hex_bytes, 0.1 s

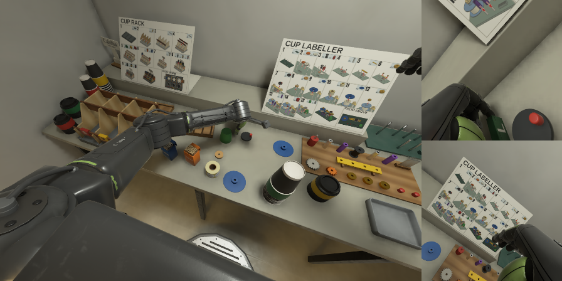R 382 170 266, 0 100 0, 34 0 94, 96, tips 15 -12 123, 21 106 124, 4 106 125, -13 107 122, -28 104 102. L 131 576 522, -13 99 5, -39 0 -92, 21, tips 15 -22 125, 15 -72 125, 6 -44 72, -10 -40 64, -21 -39 58. Base. Head 20 52. Camera 602, 0 79 61, 100 0 0

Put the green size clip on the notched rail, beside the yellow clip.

800800800800800800000800800800800800800800800800800800800800800800800800800800800800F268017DE7F17FA81B7F28017FF7EA8008007EB800800800800800800800800
